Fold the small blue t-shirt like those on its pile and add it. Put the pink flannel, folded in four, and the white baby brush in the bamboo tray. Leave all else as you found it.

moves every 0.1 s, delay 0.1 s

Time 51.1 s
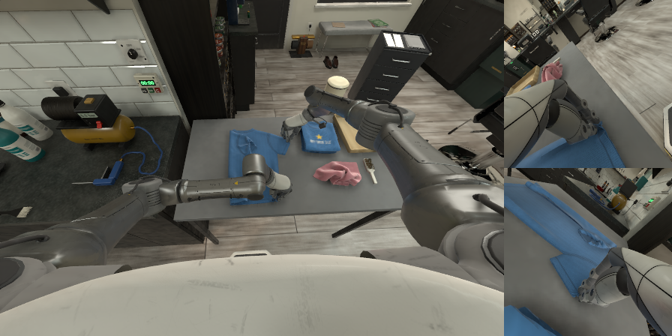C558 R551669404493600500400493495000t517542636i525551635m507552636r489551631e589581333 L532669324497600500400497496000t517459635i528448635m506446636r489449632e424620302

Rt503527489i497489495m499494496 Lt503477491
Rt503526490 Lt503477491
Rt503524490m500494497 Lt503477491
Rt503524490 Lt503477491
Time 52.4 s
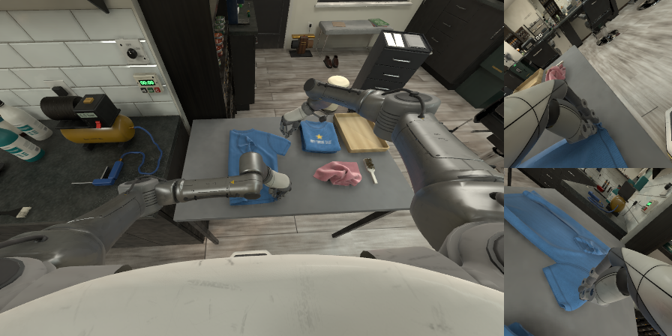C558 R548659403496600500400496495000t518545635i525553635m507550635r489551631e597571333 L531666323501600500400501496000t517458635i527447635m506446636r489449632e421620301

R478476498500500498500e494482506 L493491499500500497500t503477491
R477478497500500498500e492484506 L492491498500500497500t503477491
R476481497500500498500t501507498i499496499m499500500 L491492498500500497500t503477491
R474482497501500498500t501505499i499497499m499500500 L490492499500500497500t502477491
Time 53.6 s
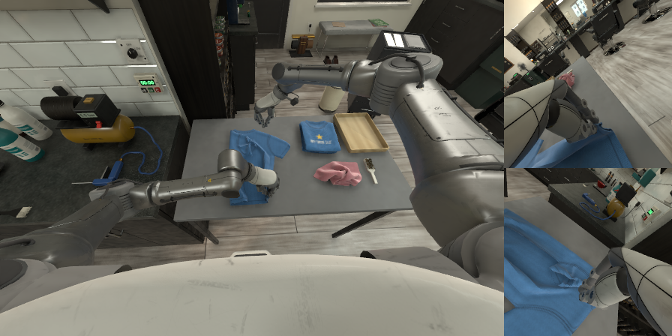C558 R517640402505600500400505495000t517543635i525553635m506554635r489555631e585555339 L521658323514599500401514496000t517458635i527447635m506446636r489449632e406617296

R479500497t501505499e478501504 L492500498t503477491
R484500498t501504499i500502500 L494500498500500498500t503477491
R492500498i500502500 Lt503477491
R497499498501500500500t501503498m501500500 Lt503477491
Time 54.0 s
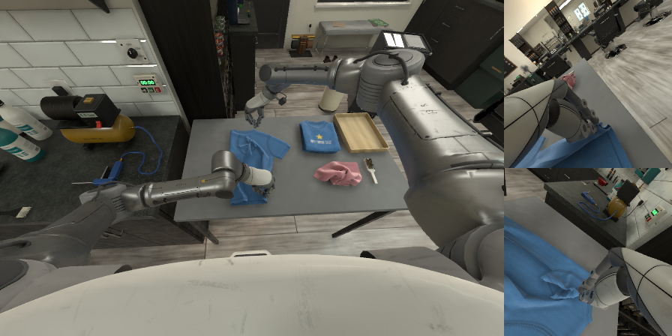C558 R508641401507600500400507495000t517543635i525553635m506554635r489555631e578555341 L517658322517599500402517495000t517458635i527447635m506446636r489449632e402617294

Lt503477491
Rt501505498 Lt503477491
Ri501502500 Lt503477491
Ri501502500 Lt503477491
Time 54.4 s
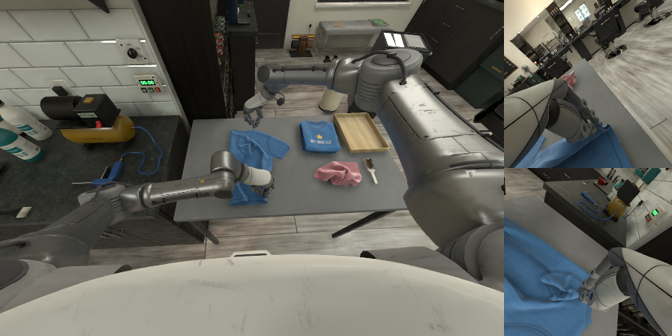C558 R507641401507600500400507495000t517543634i525553635m507554635r489555631e577555341 L517658322517598500402517495000t517458635i527447635m506446636r489449632e402617293

Rm499500500 Lt503477491
R501500499 L501500499t503477491
Lt503477491
Lt503477491
Lt503477491
Lt503477491
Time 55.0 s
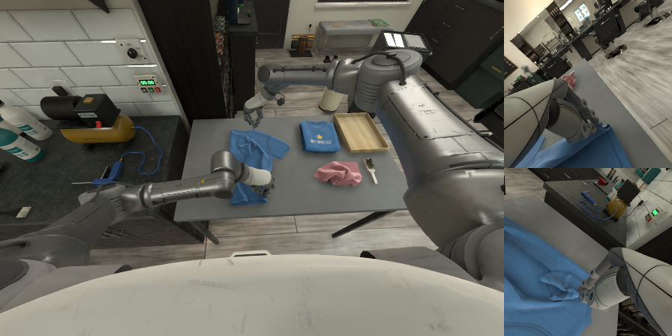C558 R507641401507600500400507495000t517543634i525553635m506554635r489555631e577555341 L517658322517598500402517495000t517458635i527447635m506446636r489449632e402617293

Ri501503500 Lt503477491
R502499498t501504498i501504500 Lt503472488i493516493m500510495
R507499498t499496500i502511502m501508501r500508501 L501499499501500501500t505464482i492520490m499513493
R514499497500500501500t497482500i503522502m501517501r500516501 L503499499t505462480i491521489
R522500497500500502500t496475500i503527501m500521500r500520500 L505500499500500502500t505462480m497514492
R528502497500500502500i501522499m500514500r500513499 L506500499500500503500t505462480i492522489
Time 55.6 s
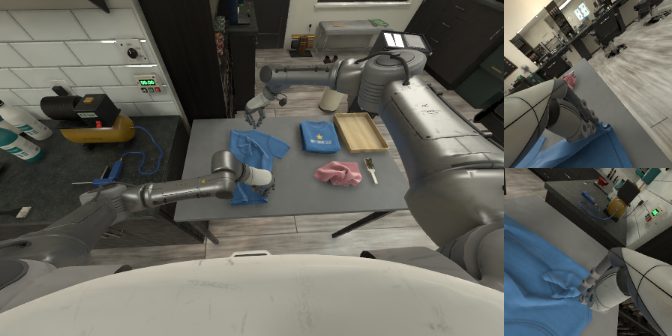C558 R509641401507600501400507495000t517541634i526557636m506558635r489560632e580555340 L518658322517599501402517496000t517458635i527447635m509447636r489449632e403617294

R531504496499500503500t498490500i498512498m500512500r500510499e519506495 L507501499500500503500t505462480
R531506496499500503500t500498500r500507500 L507501499500500503500t505462480
R531508496500500503500i498500499 L507501499500500503500t505462480
R529509496500500503500 L507501500500500504500t505462480
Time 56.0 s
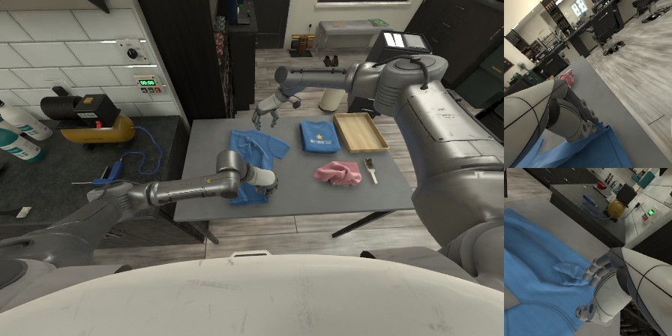C558 R520642400503600500400503495046t513518634i527583636m507578635r489578631e590557338 L520659322513599501401513496000t517458634i526446636m506447636r489449632e406617296

R527510496500500503500t500501500 L508502500500500504500t505462480
R526511497500500503500 L508502499500500503500t505462480
R525512497499500502500e508511494 L507503499500500503500t505462480
R522513496499500502500t500501500i499499500 L507503499500500503500t505462480
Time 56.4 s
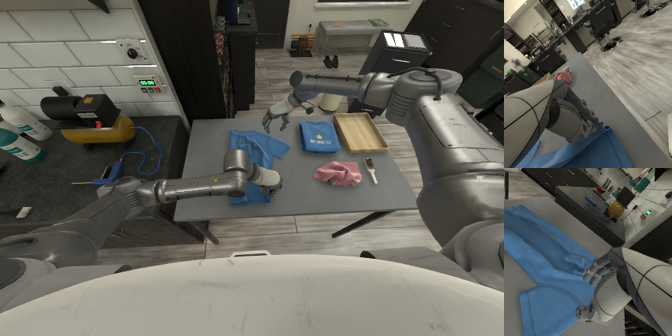C558 R533648399498600500400498495047t513519634i525582636m507581635r489582631e598561334 L523660323507600500400507496000t517457634i527446636m506447636r489449632e411618298

R520514496500500502500 L506503499t505462480
R519517496500500502500 L506504499500500502500t505462480
R518520497 L507505499500500502500t505462480
R515524497500500501500 L507506500500500502500t505462480
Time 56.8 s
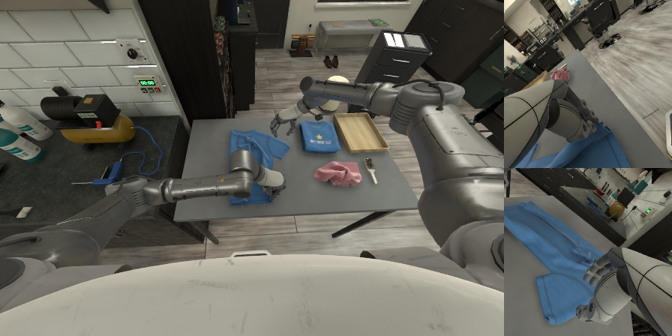C558 R541653398495600500400495495045t514520634i525582636m507581635r489582631e602567331 L526662323504600500400504495000t517457634i527446636m506447636r489449631e415618300

R509524497 L506506500t505463480
R504522498 L505505499500500501500t505463480
R500516499e487512502 L503504498t505463480
R499511498e489508503 L502503499501500501500t505463480
